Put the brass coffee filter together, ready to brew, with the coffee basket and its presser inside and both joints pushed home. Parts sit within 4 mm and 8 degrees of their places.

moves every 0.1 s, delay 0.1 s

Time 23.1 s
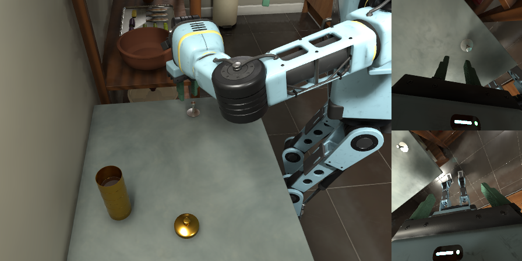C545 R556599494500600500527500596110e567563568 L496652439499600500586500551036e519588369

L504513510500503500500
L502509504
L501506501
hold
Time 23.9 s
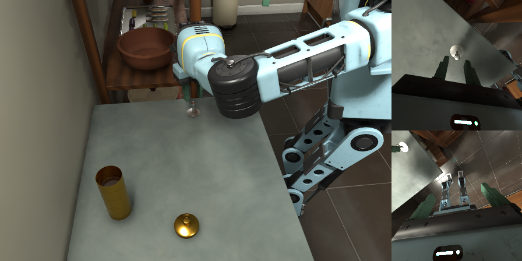C545 R556599494500600500527500596110e567563568 L498658444499600500588500547036e519591372

L500520500
L500518500
L500511500
hold
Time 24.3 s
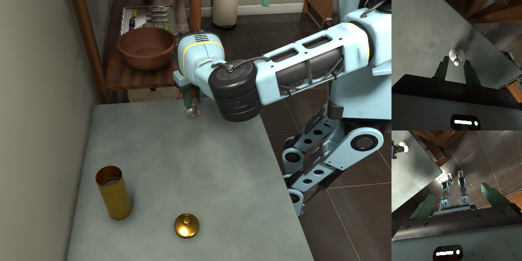C545 R556599494500600500527500596110e567563568 L498666444500600500588500547036e520594373

hold
L500500500500500500472
hold
L501500500
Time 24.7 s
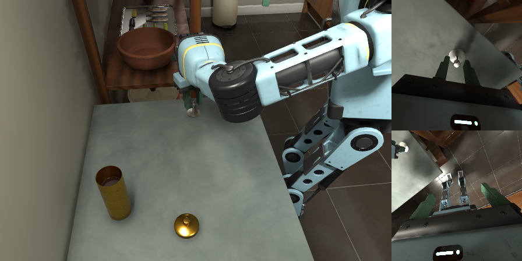C545 R556599494500600500527500596110e567563568 L498666444500600500588500547019e520594373

hold
hold
hold
L499490500
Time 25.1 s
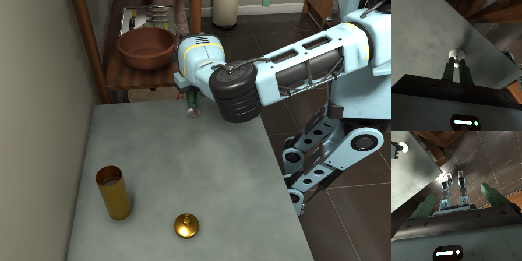C545 R556599494500600500527500596110e567563568 L498666444500600500588500547014e520594373

L498479497
L494470487
L489466477
L484467468e503479473
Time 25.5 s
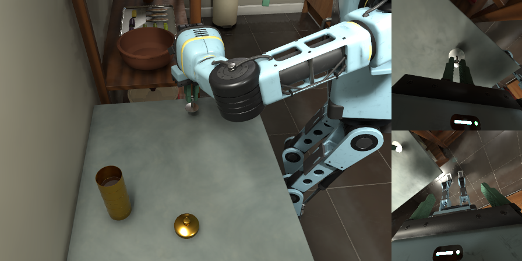C545 R556599494500600500527500596110e567563568 L495654438499600500588501547014e520589367

L481473463e506480472
L479477460e508484472
L479477460e510486474
L480480459e511488476
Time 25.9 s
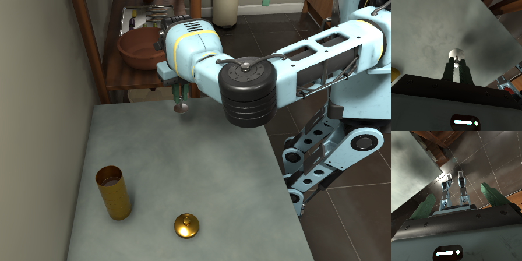C545 R556599494500600500527500596110e567563568 L487645424500600500588500547014e522582358

L478479458e511487477
L479482458e510490480
L479483458e510491482
L478483458e509491485
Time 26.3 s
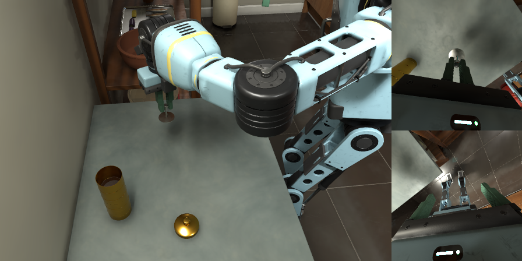C545 R556599494500600500527500596110e567564568 L478636405500600500588500547014e527577348

L478485457e508492487
L479486457e507493489
L479486457e506494492
L478486457e504494495
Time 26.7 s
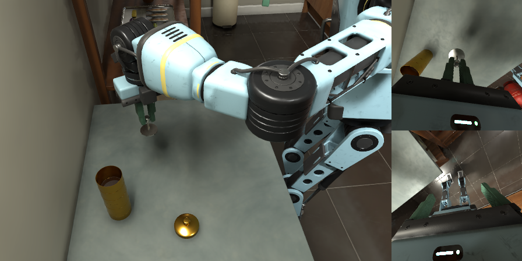C545 R556599494500600500527500596110e567563568 L468629384500600500588500547014e531573341

L478488456e502494497
L478490455e500495500
L478491456e497496504
L479493460e495496507
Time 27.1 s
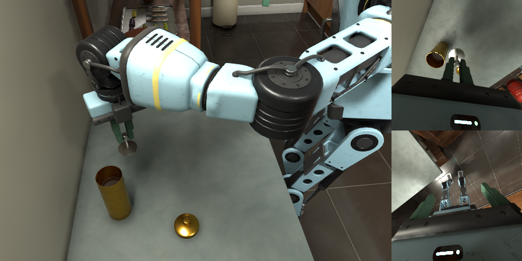C545 R556599494500600500527500596110e567563568 L458624364500600501588500547014e531571341

L482498466
L487502478
L492504487
L497505495
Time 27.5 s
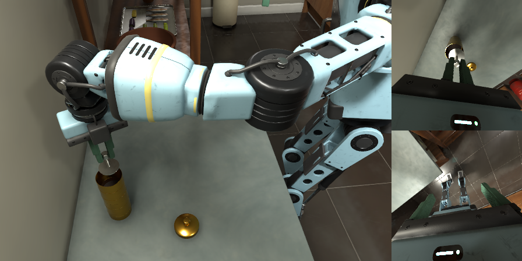C545 R556599494500600500527500596110e567563568 L452624353500600500588500547014e528571345

L499505499
L500504500
hold
hold
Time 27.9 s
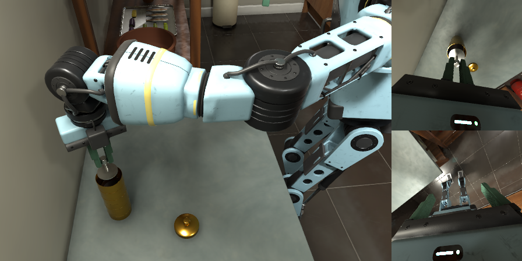C545 R556599494500600500527500596110e567563568 L452626353500600500588500547014e528571345

hold
L500503501
L499506501
L499509501
L500510500
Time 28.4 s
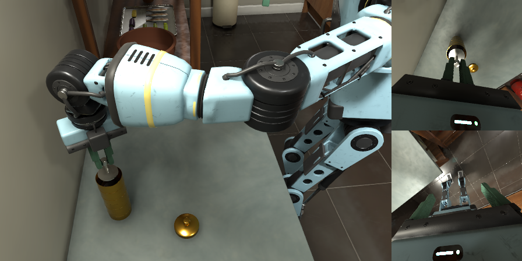C545 R556599494500600500527500596110e567563568 L452627353500600500588500547014e528572345

L500513500
L500515500
L500516500
L500515500
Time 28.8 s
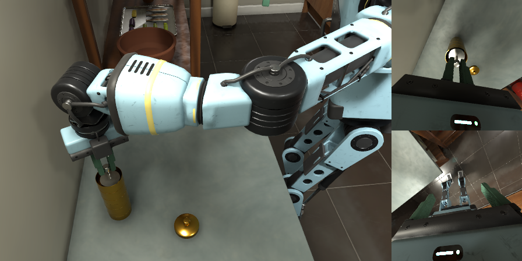C545 R556599494500600500527500596110e567563568 L452634353500600500588500547014e528574345

L501515500
L500515501
L500513501
L500509500500500500515
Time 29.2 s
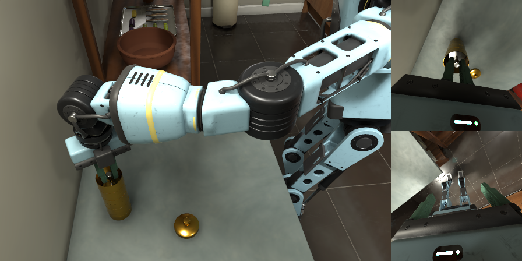C545 R556599494500600500527500596110e567563568 L452641353500600500588500547014e528578346

L500505500500500500508
L500502500
hold
hold
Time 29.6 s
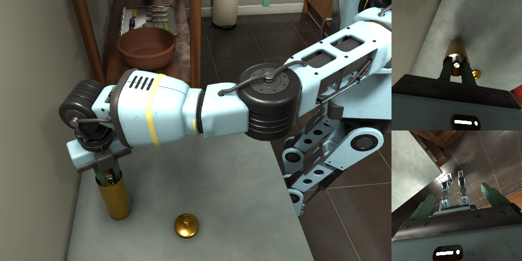C545 R556599494500600500527500596110e567563568 L452642353500600500588500547022e528579347

hold
L501489499
L505479499
L516476496e514487478
L528481492501500500518e524488468
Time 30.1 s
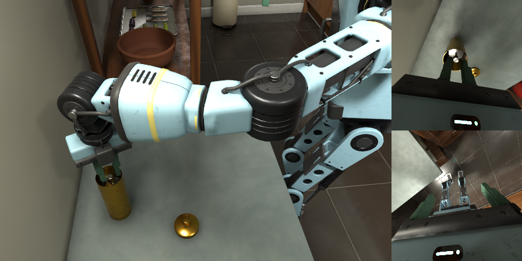C545 R556599494500600500527500596110e567563568 L453636353499600500588500547022e529577345

L538495488
L544511487
L545523487
L544527488
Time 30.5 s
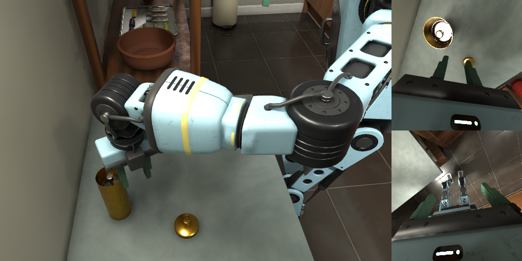C545 R556599494500600500527500596110e567563568 L473638347499600500588501547040e547574326

L541531489
L539533489
L534533490
L527530492
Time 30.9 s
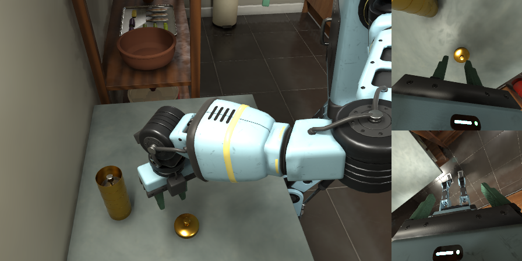C545 R556599494500600500527500596110e567563568 L490652342499600501588500547040e559574318

L517525495
L507517498
L502511500
L500506500
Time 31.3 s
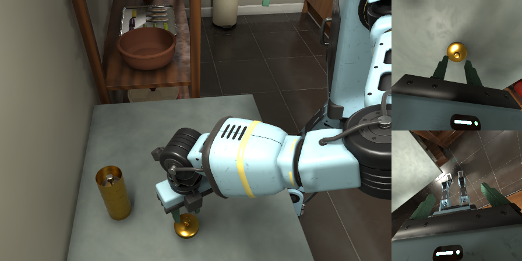C545 R556599494500600500527500596110e567563568 L494660341500600501588500547040e561574317

L500503500
hold
hold
hold
L499508500
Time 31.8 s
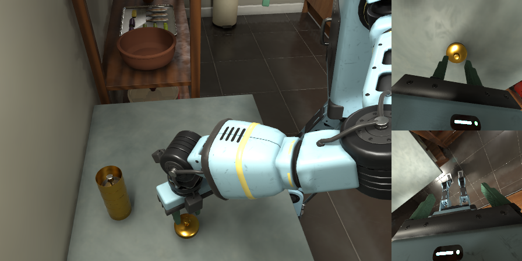C545 R556599494500600500527500596110e567563568 L494661341500600501588500547040e561575318

L499516501
L500519501
L500517501
L500510500
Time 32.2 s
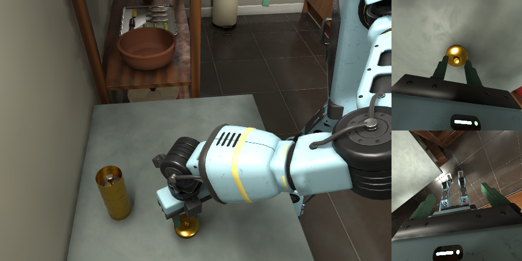C545 R556599494500600500527500596110e567563568 L494668341500600501588500547040e558577319

L500503500
hold
L501500500499500500468
L500501500
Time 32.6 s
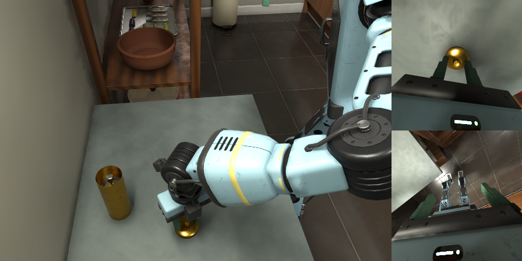C545 R556599494500600500527500596110e567563568 L494669341499600500588500547037e558578319

hold
hold
hold
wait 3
L500490500
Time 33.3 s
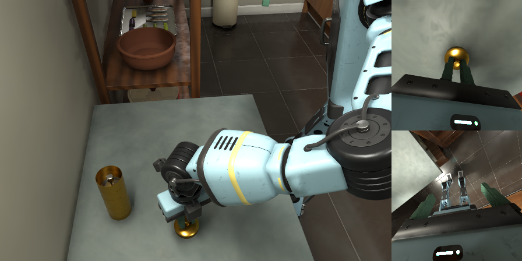C545 R556599494500600500527500596110e567563568 L494670341499600500588500547016e558578319

L500479500
L496466501
L491457502
L484456505
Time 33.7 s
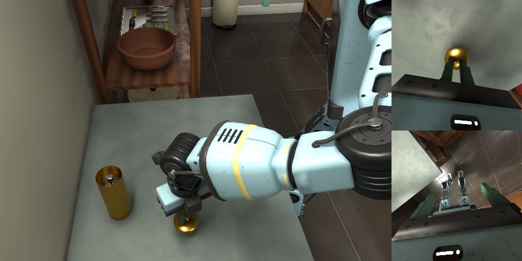C545 R556599494500600500527500596110e567563568 L493658341499600500588501547016e560574318

L476459507
L470462508e479497511
L466464510e474496515
L463467511
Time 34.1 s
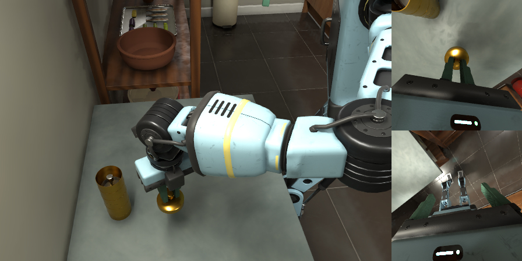C545 R556599494500600500527500596110e567563568 L482640344500600500588500547016e552573322

L462471510500500500500
L460475510
L459478511
L462484511
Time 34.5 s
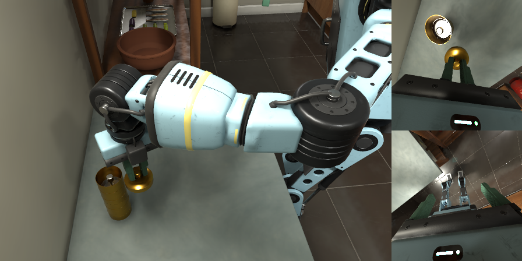C545 R556599494500600500527500596110e567563568 L465628349500600501588500547016e537572334

L467491510
L477499506
L488505503
L495507500
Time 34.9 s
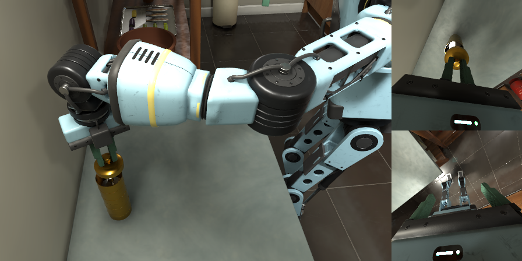C545 R556599494500600500527500596110e567563568 L452625353500600501588500547016e528572345

L499506499
hold
L500502500
hold
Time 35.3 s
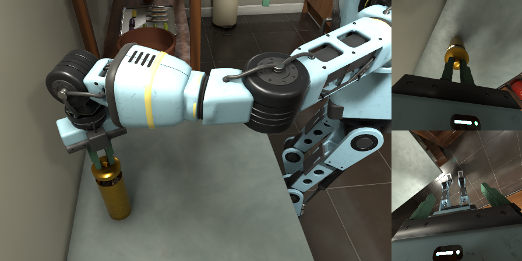C545 R556599494500600500527500596110e567563568 L452627353500600500588500547016e528573345

hold
hold
L501503500
L501506499
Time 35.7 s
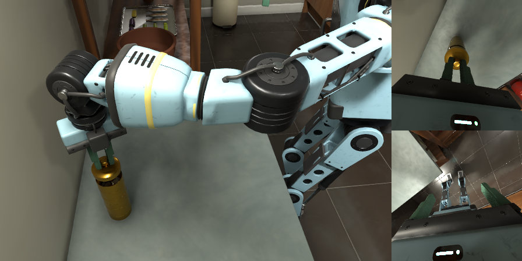C545 R556599494500600500527500596110e567563568 L452628353500600500588500547016e528573345

L500510499
L499512500
L500511500
L500509500
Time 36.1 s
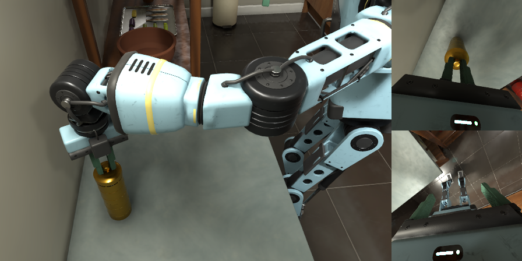C545 R556599494500600500527500596110e567563568 L452633353500600500588500547016e528575345

L500507500
L500506500
L500507500
L500508500
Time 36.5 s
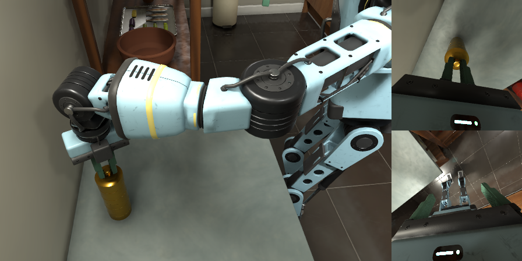C545 R556599494500600500527500596110e567563568 L452635353500600500588500547016e528576346

L500508500
L500507500
L500501500e500496499
L500495500
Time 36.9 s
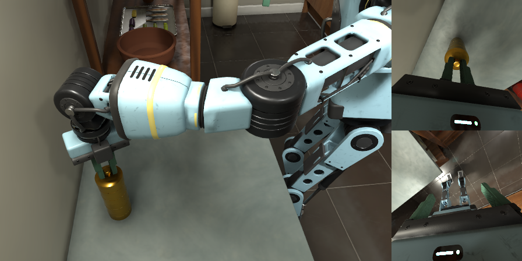C545 R556599494500600500527500596110e567564568 L452635353499600500588500547016e528576346

L500493500
L500492500
hold
hold
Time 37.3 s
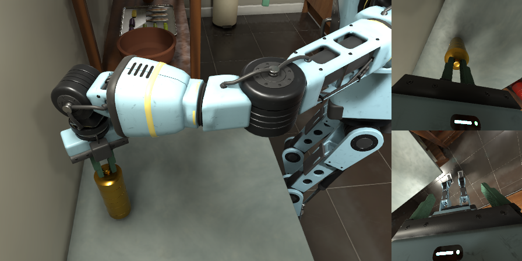C545 R556599494500600500527500596110e567563568 L452633353500600500588500547016e528575345

hold
L500501500
L501504500
L501504500
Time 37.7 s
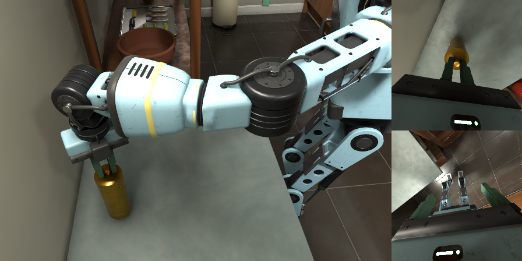C545 R556599494500600500527500596110e567563568 L452635352500600500588500547016e528575345

L500502500500500500515
L500500501
hold
hold
